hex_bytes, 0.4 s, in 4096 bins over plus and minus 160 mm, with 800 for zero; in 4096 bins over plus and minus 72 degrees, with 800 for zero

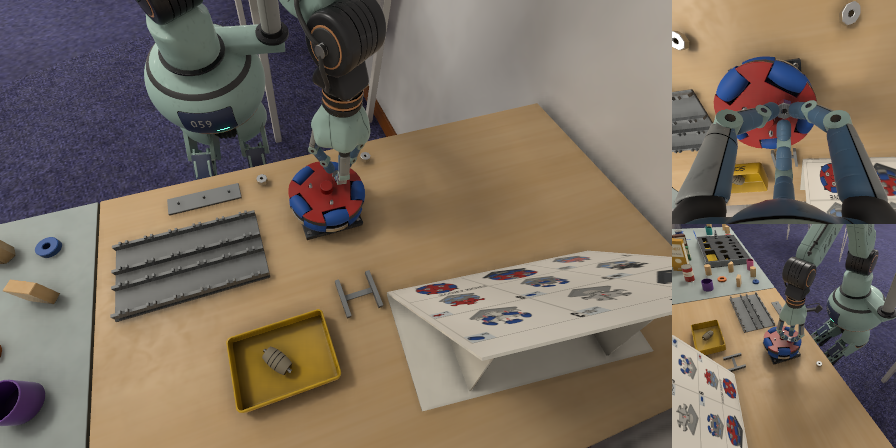R 16 470 394, -1 100 1, 94 1 -34, 14, tips 0 -15 147, 13 7 146, -13 7 147. Base. Camera 572, 2 86 50, 100 -3 0

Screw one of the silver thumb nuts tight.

8038048037F67FF245E72800800800800800800800800800800800800
